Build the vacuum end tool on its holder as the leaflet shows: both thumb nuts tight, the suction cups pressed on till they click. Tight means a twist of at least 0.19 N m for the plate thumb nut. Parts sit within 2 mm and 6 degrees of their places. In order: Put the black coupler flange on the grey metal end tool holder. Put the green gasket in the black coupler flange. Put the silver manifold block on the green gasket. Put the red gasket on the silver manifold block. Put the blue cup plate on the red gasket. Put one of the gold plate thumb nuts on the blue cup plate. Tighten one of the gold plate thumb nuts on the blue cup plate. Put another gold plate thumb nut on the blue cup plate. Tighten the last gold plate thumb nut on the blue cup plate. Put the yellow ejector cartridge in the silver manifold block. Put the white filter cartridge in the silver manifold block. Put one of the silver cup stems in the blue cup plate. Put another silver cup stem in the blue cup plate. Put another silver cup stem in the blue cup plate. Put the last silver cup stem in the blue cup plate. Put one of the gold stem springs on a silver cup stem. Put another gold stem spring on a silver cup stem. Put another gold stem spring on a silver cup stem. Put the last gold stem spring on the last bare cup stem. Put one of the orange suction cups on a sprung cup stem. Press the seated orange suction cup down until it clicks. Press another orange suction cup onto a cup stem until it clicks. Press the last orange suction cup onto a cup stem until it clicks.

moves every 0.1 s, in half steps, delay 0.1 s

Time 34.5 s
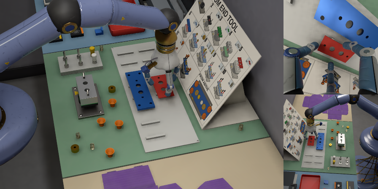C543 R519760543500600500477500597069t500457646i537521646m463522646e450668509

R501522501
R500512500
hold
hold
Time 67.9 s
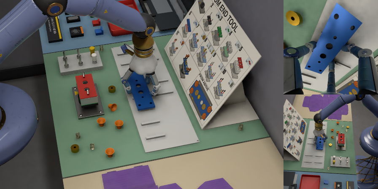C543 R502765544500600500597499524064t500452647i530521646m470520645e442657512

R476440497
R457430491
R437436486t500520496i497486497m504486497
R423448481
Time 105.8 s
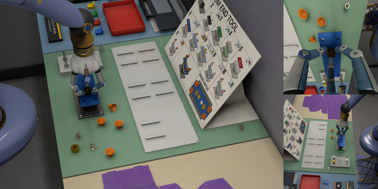C543 R458746523499600500407499536022t500482647i516510647m483509647e407631488

Rt500508496i490494494m510495495
Rt500509496i488493494m511494495
R500498500500508500500
R499498499500544500500i489494495
R499498499500584500500m509495495
R500498500500602500500i488494494m510494494
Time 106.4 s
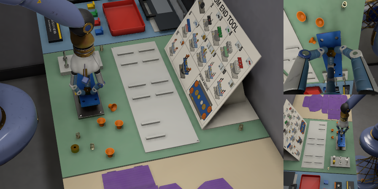C543 R458746523499600500413499549019t500483646i516509646m485509646e406631489

R500498500500602500500t500510496i486493493m512493494
R500498500499602501500t500511495i485492492m513493493
R500498500499602501500t500512494i484491491
R500498500500604500500
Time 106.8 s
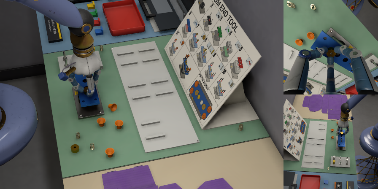C543 R458746523499600501473499596018t500483646i516509646m485508646e405630493

R500498500499602499500
R500498500499604499500
R500498500500604500500
R500498500500604500500
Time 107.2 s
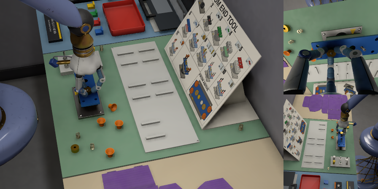C543 R458746523500600500550500586018t500484646i516509646m485508646e403630496

R501498501500604500500
R500498500500602500500
R500498500500602500500
R501498501500602500500
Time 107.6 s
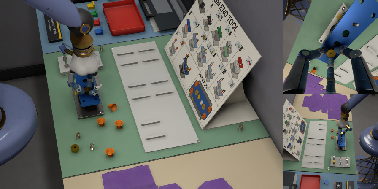C543 R458746523500600501597500524018t500484646i516509646m485508646e402629498

R501498501500604500500
R500498500500602500500
R501498499500602500500
R501498499499604501500
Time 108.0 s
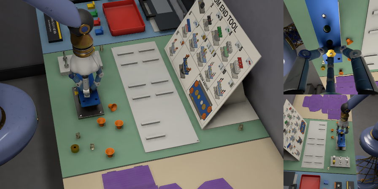C543 R458746523500600501585500448018t500483646i516509646m485508646e402629500

R501498499499604501500
R501498499499604499500
R501498499499604499500
R501498499500602500500e500498500
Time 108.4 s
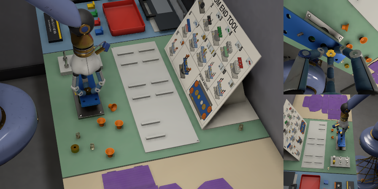C543 R457746523500600500521500402018t500483646i515508646m485508646e401629502

R501498499500602500500
R500498497497602500500
R500498497499596501500
R500498497500560500500
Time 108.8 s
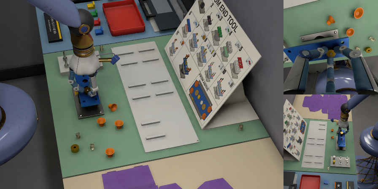C543 R457746523500600499445499416018t500483646i515509646m485507646e401629502

hold
Ri485492492m515495493
hold
Rt500509496i489494494m511496495
R500498497500490500500t500503499i496498498m504498498
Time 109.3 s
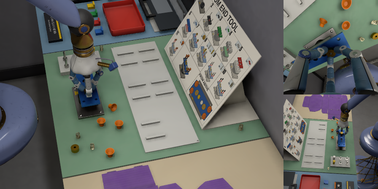C543 R458746523500600500425499434018t500483646i515509646m485508646e401629503

R500500497500474500500t500499500i501500500m499500500
R499500499500440500500t500499500i501500500
R499500499500406500500t500498500i502500500m499502500
R499500499500392500500t500498500i502501500
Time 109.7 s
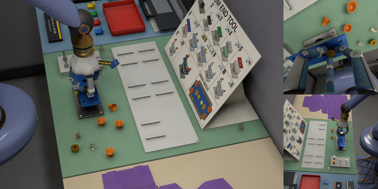C543 R458746523500600500443500418022t500481646i516510646m482507646e401629502

R499500499500390500500t500497500i503501500m498502500
R499500499500392500500t500497499
R500500500500394500500
R500500500500392500500t500498500i502501500m499502500
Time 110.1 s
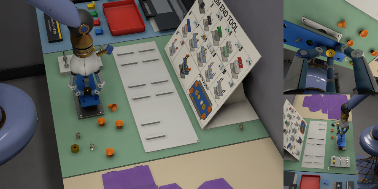C543 R457746523500600500522499402027t500478646i518511646m481509646e401629501

R500500500500392500500
R500500500501392501500m499502500e505502486
R501498499501392501500
R501498499500392500500
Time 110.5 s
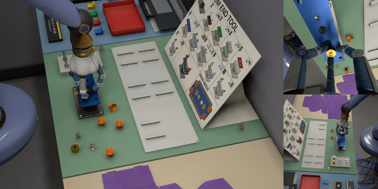C543 R458747523500600500587500450031t500476646i520512646m480511646e402629499

R500500500500392500500
R500500500500390500500
R500500500500392500500
R500500500500392500500
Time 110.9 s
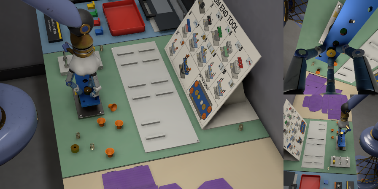C543 R458746523500600500595500532031t500476646i520512646m479512646e403629498

R500500500501394501500
R500500500501394501500
R500500500500394500500e509502484
R500498500500392500500
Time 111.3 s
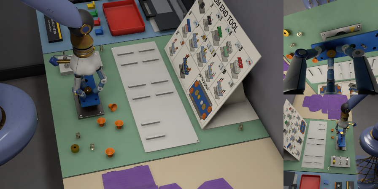C543 R458746523499600501540499592031t500476646i520512646m479512646e403630496

R500498500500392500500
R499500501500392500500
R500500500500392500500
R500500500500392500500
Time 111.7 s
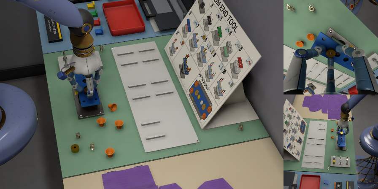C543 R457746523499600500449499586031t500476646i520512646m479512646e405630491

R500500500500392500500
R500500500500392500500e512508473
R500500500501400501500
R500500500501438501500
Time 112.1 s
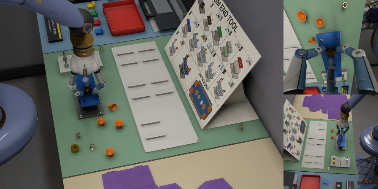C543 R457746523499600499405499531031t500476646i520512646m479512646e407631488

R500500500
hold
Rt500502500i498499500m502499500
R500500500500500500500t500504500i496498500m504498500
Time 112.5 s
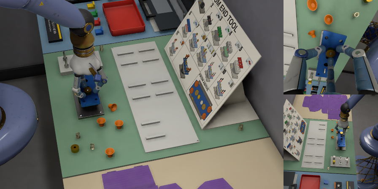C543 R457746523499600499400499504031t500476646i520512646m479512646e408632485

Rt500504500
Rt500504500i496498500m504498500
Rt500504500i496498500m504498500
Rt500502500i499499500m502499500
Rt500504498i495497497m506497497
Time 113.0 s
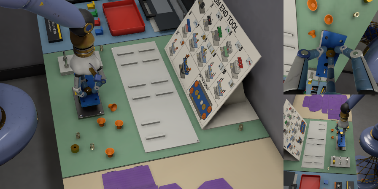C543 R457746523499600499400499504022t500481647i516510647m483510647e408632485

Rt500508496i490494494m511494494
R499500499500508500500t500511494i486492492m514492492
R499500499500546500500
R499498499499588499500
R499498499499606499500t500511495i486492492m514491492
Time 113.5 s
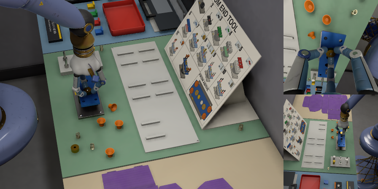C543 R457747523499600500402499519019t500482646i515509645m485509646e408632486

R500498500500608500500t500512494i484491491m516490490
R501498499500608500500t500514493i482490489m518489489
R500498500500606500500
R500498500499608499500m517489490
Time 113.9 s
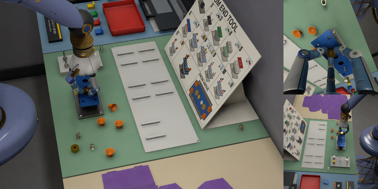C543 R457747523499600500447499585018t500483645i515508645m486509645e405630492

R500498500500602500500i481492490m516488490
R500498500500562500500
R501498499500520500500i480495490m514485490
Rt500511495i481497491m512486491
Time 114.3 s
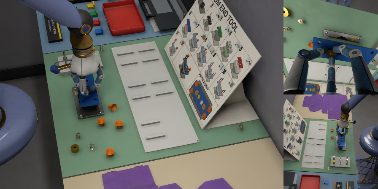C543 R457747523499600501513500599018t500483645i516505645m487511645e404630495

Rt500513494i479496490m514484490
R503498500500508500500
R503498500500546500500i479497490m514484490
R503496500500588500500
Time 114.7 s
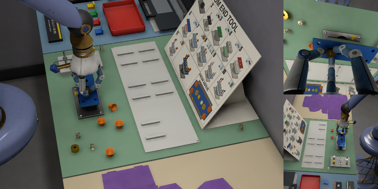C543 R457747523499600501517500599018t500483645i516506645m487511645e404630495

R501498499499604499500i478497489m513483489
R501498499499600499500
R501498499500564500500
Ri477499489m513482489
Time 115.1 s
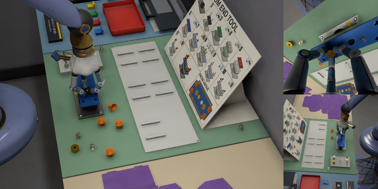C543 R458747523500600500577500564018t500483645i516505645m487511645e403630497

R501498499500504500500
R501498499500502500500i476501489m512481489
hold
R501498499500504500500
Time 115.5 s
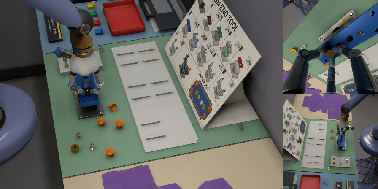C543 R458747523500600500583500556018t500483645i516505645m487511645e403630497

R501498499500524500500t501513493i476502489m512480489
R503498497500542500500
R501498499500530500500
R501498499500512500500t501513494i475503489m511480489
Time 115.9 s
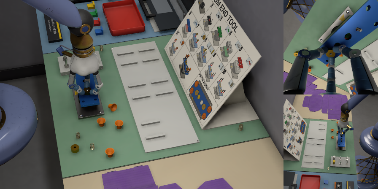C543 R458747523500600501591500542018t500483645i516505645m487510645e403630498

hold
hold
R503498497500524500500t501513493i476503489m512479488
R503498497500544500500
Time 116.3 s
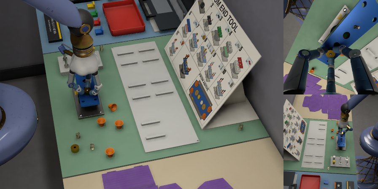C543 R458747523500600501593500538018t500483645i515505645m486510645e403630498

R501498499500532500500
hold
R501498496500504500500
hold
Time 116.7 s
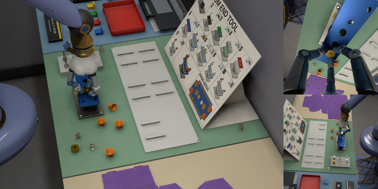C543 R458747523500600501598500518018t500483645i515505645m485509646e403629498

R503498497500500500500t501510496i482499492m512487492
R501498499500486500500t500503499i494500498m503494498
R501498499500476500500t500499500i500501500m499500500
R501498499500482500500i501501500m499501500
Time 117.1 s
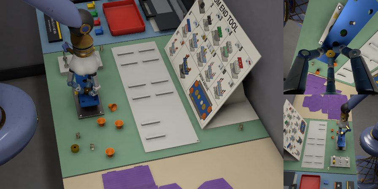C543 R458747523500600501597500525019t500482646i516505646m485509646e403629498

Rt500499500i501502500m498501500
Rt500498500i501502500m498501500
Rt500494500i505505500m495503500
Rt500492500i506507500m494503500
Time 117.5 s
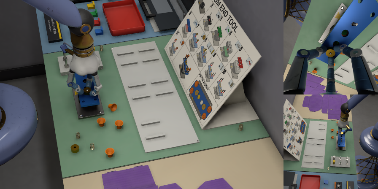C543 R458746523500600500595500530024t500479646i519507646m483510646e403629498

Rt500494500
Rt500499501i501503501m498501501
R499486499500494500500t500500501i500501501m499500501
R498468496500486500500t500501500
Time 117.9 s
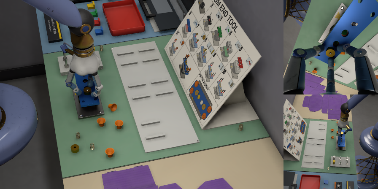C543 R458746523499600500595500531037t500473647i523513646m478513646e403629498

R496462483500476500500
R494470468500468500500
R493486458500464500500
R491500454500464500500
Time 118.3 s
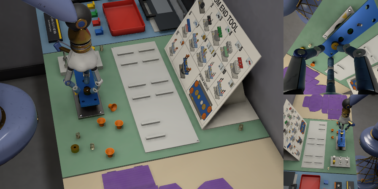C543 R457739518500600501587500550036t500474646i523513647m477513647e396628498

R489510452500464500500
R488516451500464500500
R489520452499464501500
R491522454497464500500
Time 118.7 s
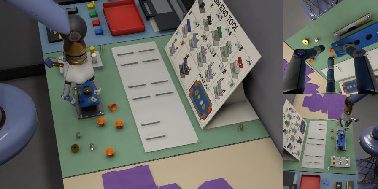C543 R454742508500600501570499572036t500474646i523513647m477513647e393627496

R492522452499462499500
R492522452500462500500
R491522454500464500500
R492522455499464499500
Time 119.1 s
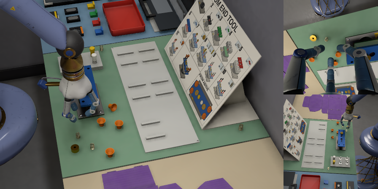C543 R453747497499600501546499589036t500474646i523513647m477513647e394627494

R491524457499464499500
R490526458499464501500
R493530461499464501500
R494534462499466499500e524508468
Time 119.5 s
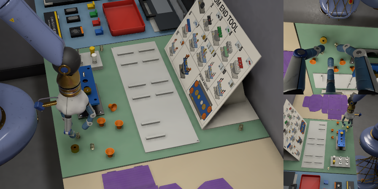C543 R451753488499600501520499598036t500474646i523513647m477513647e397628491

R494536471499472499500e524510468
R495534482500482500500e526512478
R497524492500490500500
R498508496
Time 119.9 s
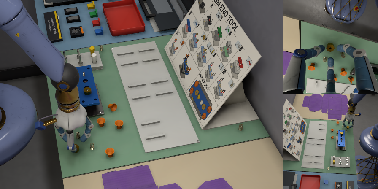C543 R449761482499600501501499600036t500474646i523513647m477513647e403631484

hold
hold
R501516501
R501530501
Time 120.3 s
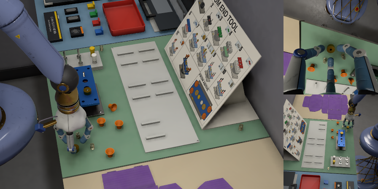C543 R449762482499600501501499600036t500474646i523513647m477513647e404631484

R501520501
R500504500499502499500
hold
R500500500500500500500t500502500i497499500m503498500
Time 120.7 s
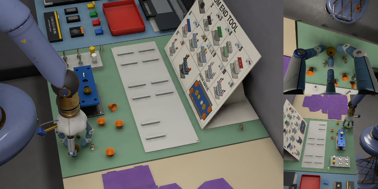C543 R450765482500600500501500600036t500474646i523513647m477513647e408633482

Rt500508500i495497500m505497500
Rt500510500
Rt500505500i495497500m505497500
Rt500504500i495497500m505497500
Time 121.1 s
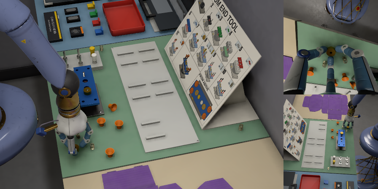C543 R450765482500600500501500600025t500482647i519511647m482510647e408633482

Rt500502499i496498498m504498498
Rt500506497i492495495m508496495
Rt500509495i488493493m511494493
Rt500509496
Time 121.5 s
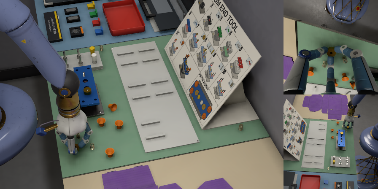C543 R450765482500600500501500600019t500484646i517509646m485508645e408633482

hold
Ri488494494
Ri487494494m510494495
Rt500509496
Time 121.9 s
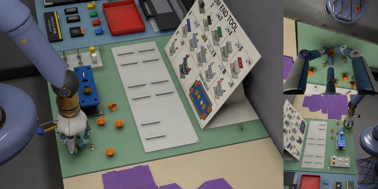C543 R450765482500600500501500600019t500484646i517509646m485508645e408633482

R500496500500498500500i487493493m511494495
R500472503500492500500
R499444510500484500500
R498426528500476500500t500510496i486492493m513494494
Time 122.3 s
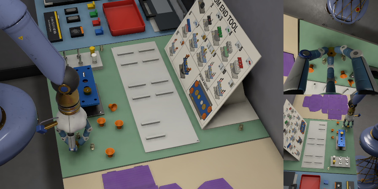C543 R450761482500600500497500600018t500484646i516509646m485508646e405631483

R502424551500468500500t500511495i485491492m514493493
R506436573500462500500
R507452587501462501500i484491492
R507466596501464501500
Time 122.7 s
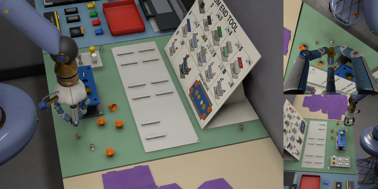C543 R450745498500600499469501595018t500485646i517509646m485508646e390627495

R506476600501462501500
R505480605501462501500
R506480603501462501500
R506482603501462501500
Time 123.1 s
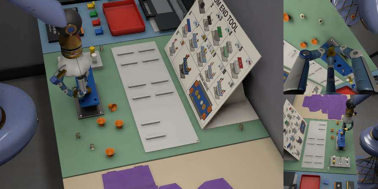C543 R451740517500600499446501584018t500485646i517509646m485508646e390627497

R506484600501464501500
R506490595503466500500
R504498582503472500500
R502510554501482501500
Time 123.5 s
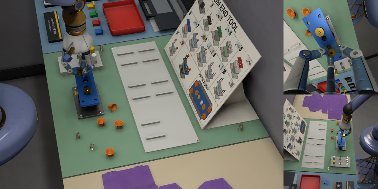C543 R452737539500600499426501567018t500485646i517509646m485508646e398628498

R501522525
R500516508
hold
R501500499
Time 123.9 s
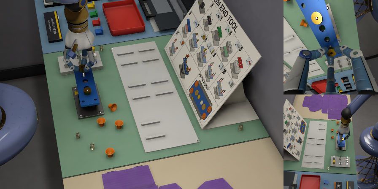C543 R453740544499600499422500563018t500485646i517509646m485508646e405630499

R501500499
hold
hold
R501506499501500499500
R506512497
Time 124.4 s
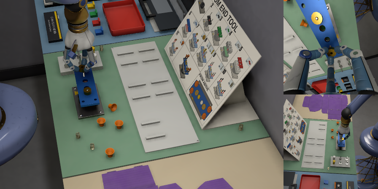C543 R453740544499600499422500563018t500485646i517509646m485508646e405630499

R506512497
R501510499
hold
hold
